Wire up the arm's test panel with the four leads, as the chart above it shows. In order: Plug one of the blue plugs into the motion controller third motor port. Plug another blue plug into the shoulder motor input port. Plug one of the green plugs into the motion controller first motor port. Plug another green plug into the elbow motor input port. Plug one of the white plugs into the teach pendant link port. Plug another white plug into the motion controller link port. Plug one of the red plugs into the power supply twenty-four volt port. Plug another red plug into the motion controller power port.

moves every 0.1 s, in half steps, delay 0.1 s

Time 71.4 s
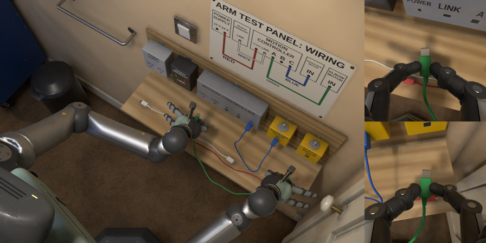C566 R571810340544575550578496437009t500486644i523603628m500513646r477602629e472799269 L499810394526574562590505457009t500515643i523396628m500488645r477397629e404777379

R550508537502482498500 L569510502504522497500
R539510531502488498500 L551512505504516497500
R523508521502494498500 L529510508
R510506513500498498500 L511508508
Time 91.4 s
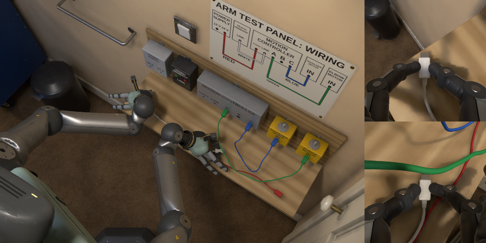C566 R517843378569573501506495400009t500485643i523584642m500512645r477587641e481781294 L439839438475574563595506532009t500513643i523397628m500486645r477397628e376782381

Ri500515489r500507495
Ri500511491r500506495
hold
Rr500506495
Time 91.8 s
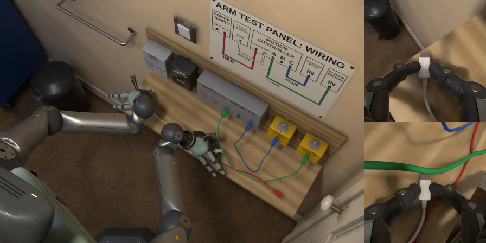C566 R517843378569573501506495400009t500485643i523601630m500512645r477594636e481781294 L439839438475574563595506532009t500513643i523397628m500486645r477397628e376782381

Rr500506495
hold
hold
hold
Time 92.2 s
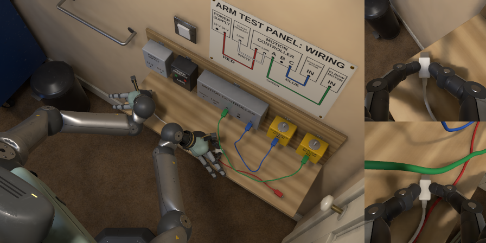C566 R518843378569573501506495400009t500485643i523604628m500512645r477598633e481781294 L439839438475574563595506532009t500513643i523397628m500486645r477397628e376782381

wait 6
R499488494 L499488494
R497476490502496502500 L499480490502498498500
R493464483502488502500 L495468481502500498500
R488454473501482504500 L491458465500504498500
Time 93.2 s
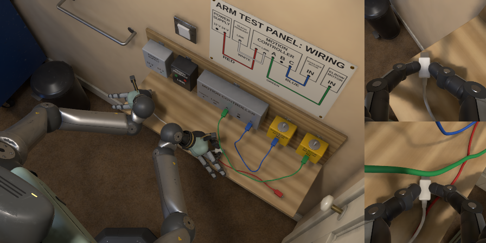C566 R517839377568573503509496400009t500485643i523604628m500512645r477599633e484781293 L438836436475574563595504532009t500513643i523397628m500486645r477397628e375780383

R481452466501476504500 L486452449498510498500
R476452461501470504500 L485450440498516498500
R473456468498468502500 L493452438498520500500
R473454484498466502500 L506456445496524501500
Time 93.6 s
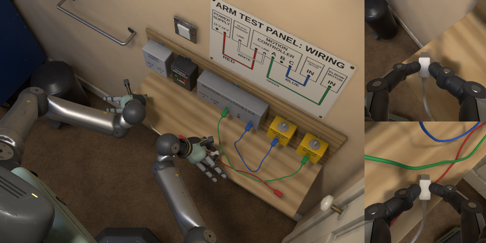C566 R512829370564575517529497404009t500485643i523604628m500512645r477599633e500780283 L436826426482574565597503523009t500513643i523397628m500486645r477397628e368769392

R475452508500464502500 L524458460498528500500
R476448530500462500500 L540456472500532500500
R476448542500464500500 L550458481500534500500
R475446550500464500500 L555458486500536500500
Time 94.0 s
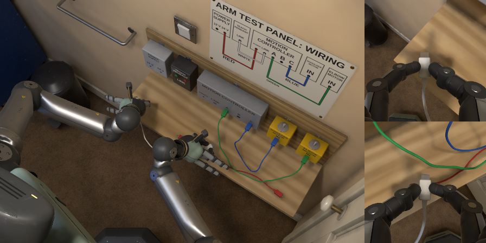C566 R507819374557575533554496416009t500485643i523604628m500512645r477599633e505780277 L443817418497575566600504500009t500513643i523397628m500486645r477397628e364764395

R480452554502466498500 L559464489500536500500
R490462552504470497500 L564472495502534500500
R500478553502474498500 L571482504502536500500
R506490552502478498500 L576490511504536499500
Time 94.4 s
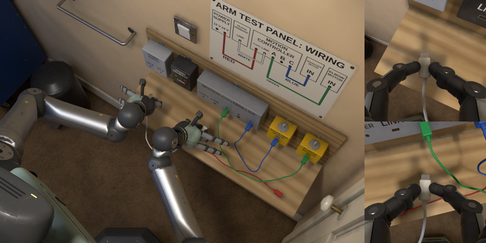C566 R503810387548575547573496432009t500485643i523604628m500512645r477599633e496786278 L457810417515575565596504473009t500513643i523397628m500486645r477397628e367770391

R511500547504482497500 L569498514504532499500
R514506542504486497500 L559502518506528499500
R514510538504488497500 L550508521506522499500
R513512536504490497500e476498516 L542512522504518499500
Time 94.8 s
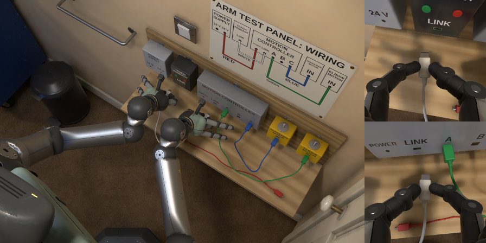C566 R506810398542573553581495442009t500485643i523604628m500512645r477599633e485789281 L472811421529574560587505452009t500513643i523397628m500486645r477397628e378792368

R513512530502494498500 L533514517504512499500
R511510517 L520512511502506500500
R505506507 L511506506502502500500
hold
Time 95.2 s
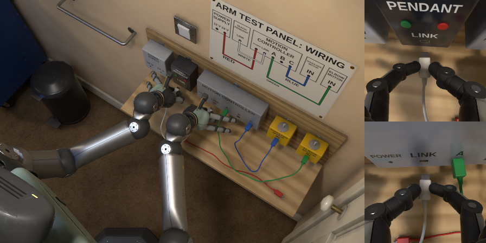C566 R508813404541573555583494445009t500485643i523604628m500512645r477599633e481788284 L478814426534574559583506445009t500513643i523397628m500486645r477397628e387799351

hold
hold
hold
hold
R505496507 L503498506
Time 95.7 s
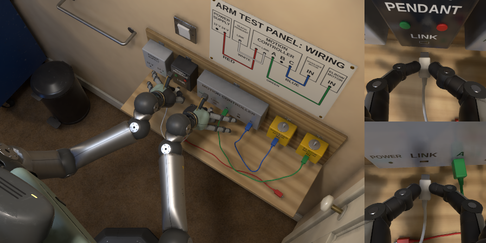C566 R508813404541572555583495445009t500485643i523604628m500512645r477599633e481788284 L478814426534573559584506445009t500513643i523397628m500486645r477397628e388799351

R511496517502500502500 L506500513500498498500
R511496517 L508500513
R508498513 L507498509
R507496509 L507496507
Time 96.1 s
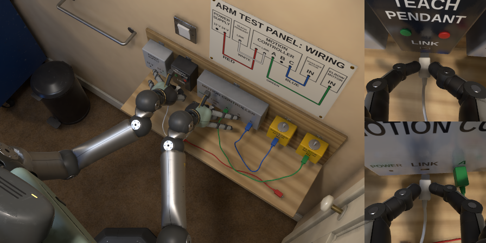C566 R510813407541572556583496445009t500485643i523604628m500512645r477599633e480787287 L479814428534573559584505446009t500513643i523397628m500486645r477397628e390799350

R507496507500500500500 L505496505
R507498507 L505498505
R507500507 L507500509
R507500505
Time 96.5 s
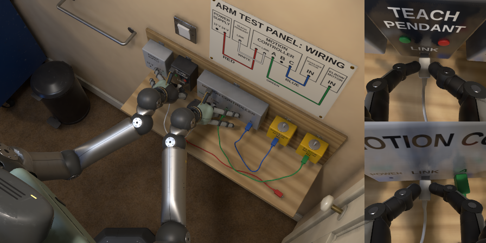C566 R511813409540573556583496445009t500485643i523604628m500512645r477599633e480786289 L480814430534573559584505446009t500513643i523397628m500486645r477397628e392799350

hold
hold
R507502507 L505502507
R507502509 L505502509
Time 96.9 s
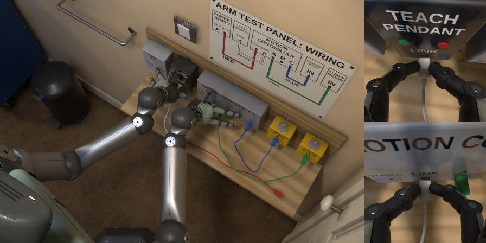C566 R512813409540573556583496445009t500486643i523604628m500512645r477599633e479785289 L480814430534573559584505446009t500513643i523397628m500486645r477397628e393799349

R508502511 L508502511
R510504513 L508502515
R512504512 L508504515
R512504514 L510504515
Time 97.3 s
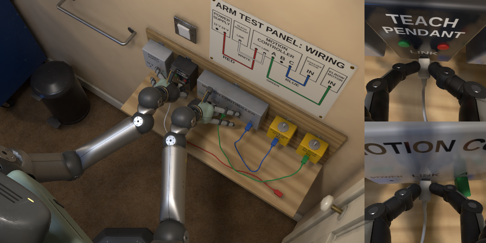C566 R512813410540573555583496445009t500486643i523604628m500513645r477599633e479784291 L481814431534573559584505446009t500513643i523397628m500486645r477397628e394798349

Ri500499501r500506495 L508502511
R507502509i500498502 L507502509
R505500503 L503502504
R500498498i500497503r500501498 L500500498
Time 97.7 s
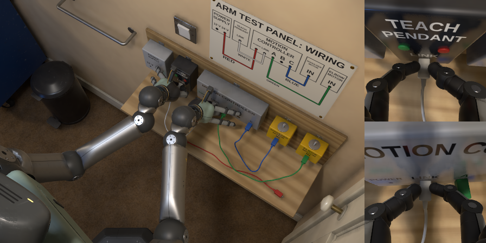C566 R512813411541573555583496445009t500486643i523604627m500513645r477602630e479784291 L481814431534573559584505446009t500513643i523397628m500486645r477397628e395798349

R499498496i500497503 L499500496
L497498496
hold
R500498498
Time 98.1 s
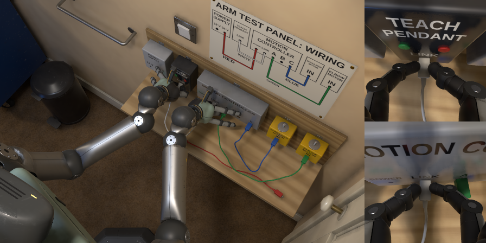C566 R512813410541573555583496445009t500486643i523603628m500513645r477603628e480785290 L481814431534573559584505446009t500513643i523397628m500486645r477397628e393799350

hold
hold
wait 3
L499500496
hold
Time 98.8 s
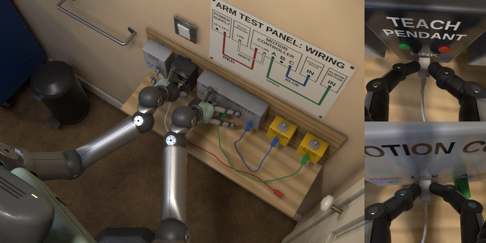C566 R512813410541572555583495445009t500486643i523603629m500513645r477602629e480785290 L481814431534573559584505446009t500513643i523397628m500486645r477397628e393799350

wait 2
Rt500517492i500499500m500472485r500501500 Lt500483492m500528486
R500496498t500505498i500500499m500491497r500501500 Lt500495498m500509497
Rt500499500i500501500m500500501r500499500 Lt500501500m500500501
R500496498m500501500r500499500 L497496496m500500499
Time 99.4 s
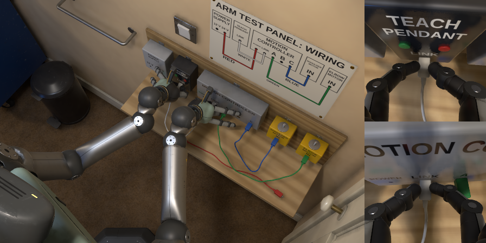C566 R512813410541572555583495445010t500485643i523603629m500513646r477604628e480785290 L481814431534573559584505446010t500513643i523397628m500485646r477397628e393799349

R497490494t500499500i500500501 L495490493t500501500m500500499
R494484487m500500499r500501500 L494482487t500501500m500500499
R494474471500502500500t500497500i500498502m500502499r500501499 L488472475t500503500m500498500
R497468454500504502500t500492501i500499501m500508500 L484468462500498500500t500508500m500493500
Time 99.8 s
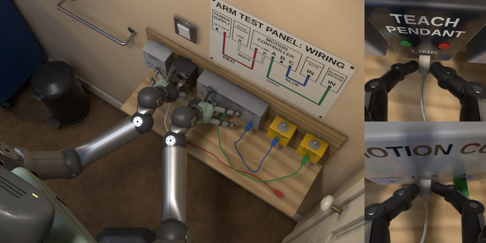C566 R512811409541573556583496445013t500484643i523604628m500515646r477602629e480785289 L480813430534573559584505446013t500515643i523397628m500484646r477397628e392799351

R515476439500508502500t500488501m500511500r500499501 L489476451498494500500t500512501i500500501m500490501r500500501
R536492426498512502500t500490501 L496490444496492501500
R550502418497514505500m500506501 L500500443494490503500t500508501r500501501
R556506413495516505500 L501504441494490503500m500497500
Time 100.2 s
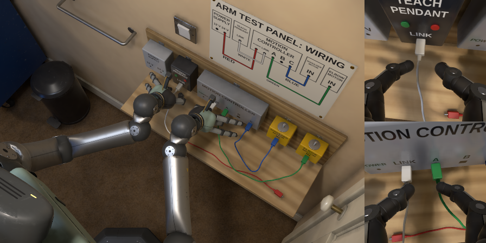C566 R515807397543573553580497440031t500475644i523603629m500524646r477603629e485789281 L478808420532573560586504449030t500524644i523396628m500476646r477396628e385794363

R558508411495516505500t500498501e536514442 L501506441494490503500t500503501i500501501r500499499e502438581
R560508410496516503500m500501500e534512440 L501506437494488503500m500499500e510442565
R558508411496516503500 L499504439494488503500e519450548
R558506411497518505500 L499504439494490503500e529458532
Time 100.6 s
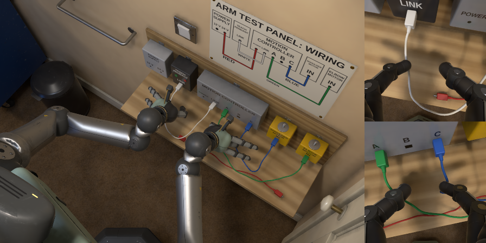C566 R528809378546576546573497431037t500472645i523603629m500527647r477602629e493793267 L478810408526576560590504456037t500528645i523397629m500473646r477399631e384780383

R556508411495518505500 L501506439494490503500
R556510413496516503500 L503506439494488501500
R552522413496518503500 L499516439494486503500
R544532415494520503500 L495528442495486505500
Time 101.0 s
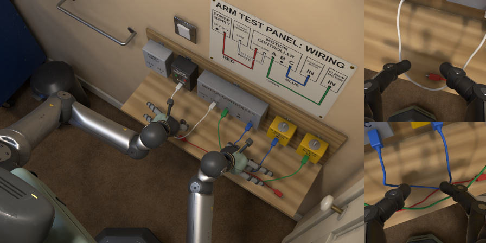C566 R540811358549579538563497423038t500471645i523603629m500527647r477602629e496795255 L478812395520578559593503464038t500529645i523397629m500473646r477398630e391770389

R536542416494522503500 L493540442495484505500
R530550419494524501500 L493550442497482505500
R529556425494526501500 L494554446499480504500
R529558437496526499500 L498556456498480502500
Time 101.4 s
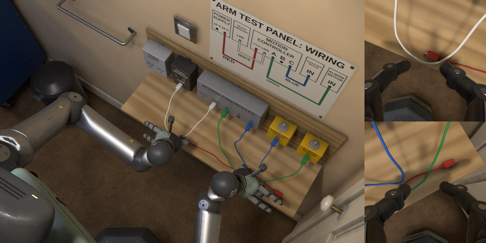C566 R549821339553581526550496413038t500471645i523603629m500527647r477602629e498796242 L477821382510581558597505476038t500529645i523397629m500473646r477398630e399770387

R528562459495528497500 L504562475500478502500
R530564481497530494500 L513566492505476503500
R529552508501526492500 L522554513508474503500
R528536526501518490500 L529534530510472501500
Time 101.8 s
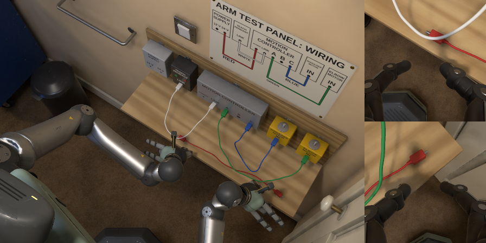C566 R557834330558580512530493405038t500471645i523603629m500527647r477602629e501794240 L479835376497580560599508494038t500529645i523397629m500473646r477398630e407776377

R528516538500512488500e514486555 L532516542510470501500
R527502543502508488500 L533504544510472501500
R521498531503504492500 L525498533510478499500e547496461
R509498521501502494500 L515496520506486499500
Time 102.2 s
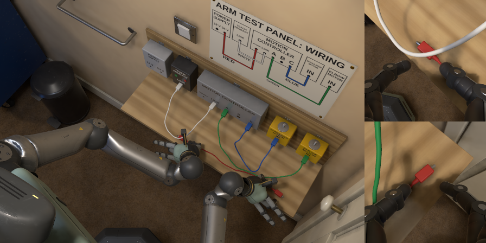C566 R564840337566575506519491402038t500471645i523603629m500527647r477602629e503792251 L485840385482575564598509516038t500529645i523397629m500473646r477398630e417779367

R503496510 L505496509504494499500
hold
hold
hold
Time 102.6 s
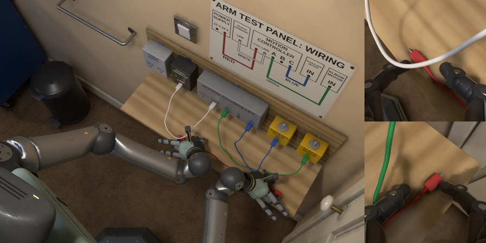C566 R566840340568573506518491402038t500471645i523603629m500527647r477602629e503791254 L488840387478573565597508523038t500529645i523397629m500473646r477398630e422778363

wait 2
R496498501 L496498501
hold
R496498501
L498496500
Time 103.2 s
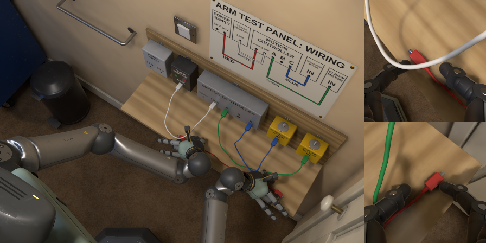C566 R565840340568573506518491402038t500471645i523603629m500527647r477602629e503791254 L487840388478573565597508523038t500529645i523397629m500473646r477398630e421778364

hold
hold
R508492497504508499500 L493496505500494498500
R516490496504516499500 L490494512501486496500
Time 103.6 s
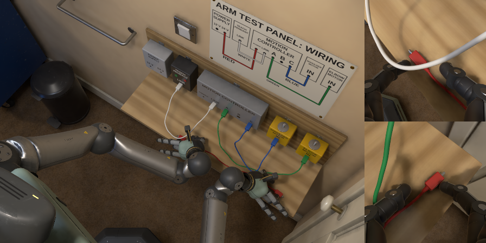C566 R565840340568573506518491402038t500471645i523603629m500527647r477602629e503791255 L487840388478573565597508523038t500529645i523397629m500473646r477398630e421778364

R518496495504520499500 L490500516501484496500
R516506496504518499500 L492508513499486496500
R508512497 L491514507500492498500
R500514498 L494514501
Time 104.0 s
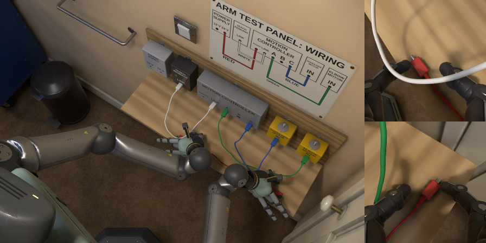C566 R569840339568573500505495400038t500471645i523603629m500527647r477602629e503790259 L486840391474573563594506533038t500529645i523397629m500473646r477398630e422778363

R498512498 L497510496
R500508498 L500506498
R500504500 L500504500
hold
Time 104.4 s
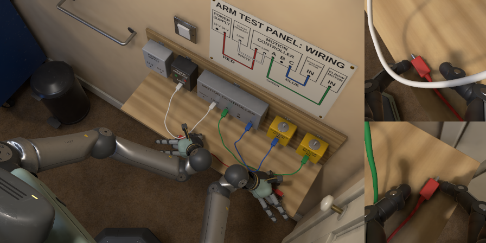C566 R570842339568573499504495400038t500471645i523603629m500527647r477602629e502790260 L485843391473573562594505534037t500528645i523397629m500473646r477398630e422780361

L496502499
hold
Rt500502500m500498500 Lt500499500m500501500r500499499
R497498496t500505500m500495500 L494498499t500496500m500505500
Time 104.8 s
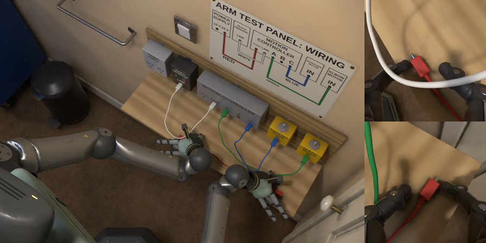C566 R570842339569573499504495400038t500472645i523603629m500527647r477602629e502790260 L485843391473573563594505534037t500527645i523397629m500473646r477398630e422780361

R497496494 L492494497
R499496494t500505500m500495500 L492494497t500496500m500505500
R499496494t500505500m500495500 L493496497t500496500m500505500
R499496494500502500500t500505500m500495500 L493496497t500496500m500505500
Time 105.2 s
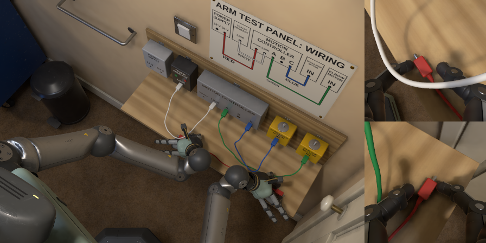C566 R570842339568573499504495400028t500477645i523603629m500522647r477602629e502791259 L485843391473573562594505534028t500524645i523397629m500478646r477399631e421779362

R497498494t500505500m500495500 L493496497t500496500m500505500
Rt500505500m500495500 L496498499t500496500m500505500
Rt500505500m500495500 Lt500496500m500505500
Rt500505500m500495500 Lt500496500m500505500
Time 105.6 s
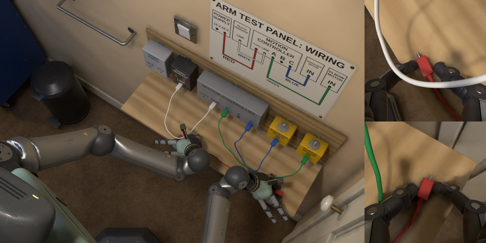C566 R570842338568573499503495400018t500481645i523603629m500517647r477602629e502791259 L484843390473573563594505534020t500520645i523397629m500483647r477399631e421779363

Rt500506498i500499501m500491497 Lt500496499i500501501m500508497r500499499
Rt500517493i500497503m500474488r500496503 Lt500485494i500503503m500523489r500501501
Rt500527486i500494505m500461476r500494505 L498500500t500476488i500506505m500535478r500504504
R498500500t500528484i500493506m500460473r500494505 Lt500474486i500508506m500535477r500507506
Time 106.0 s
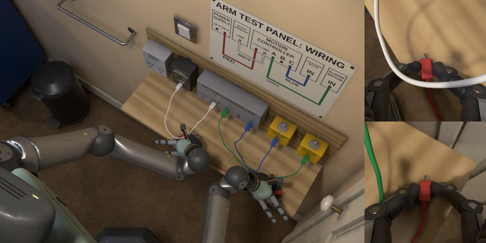C566 R570842338568573499503495400011t500485645i523601630m500513646r477601630e502790259 L484843390473573562594505534011t500517644i523399630m500488645r477400632e421779363

Rt500527485i500493506m500461474r500494505 Lt500473486i500507505m500536477r500508506
R498498498i500494505r500494505 Li500506505
Ri500493505r500493505 Lt500475487i500507504r500506504
Rr500493504 Li500507504r500506504
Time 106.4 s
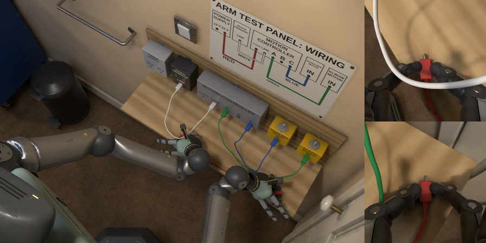C566 R570843338568573499503495400009t500486644i523594637m500513646r477594636e502791259 L484843391473573562594505534009t500515643i523406636m500488645r477408638e421779362

Rr500493504 Li500504503r500506504
Rr500493504
Ri500501499r500493504
Ri500506496r500507496
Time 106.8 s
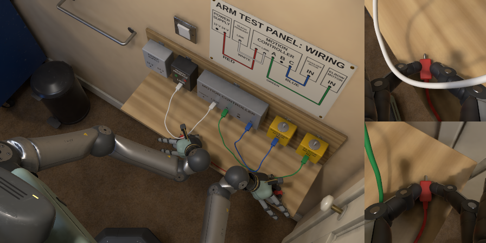C566 R570843338568573499503495400009t500486644i523587642m500513646r477585641e502791259 L484843391473573562594505534009t500515643i523412641m500488645r477414642e421779362

Rr500516489
Rr500516489
Ri500506495r500513490
Ri500506495
